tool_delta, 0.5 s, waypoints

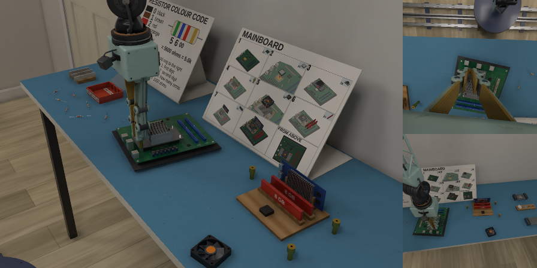R -160 543 934, 0 100 0, -50 0 87, 13. Camera 632, 0 51 86, 100 0 0

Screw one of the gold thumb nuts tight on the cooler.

R500500500500499500515
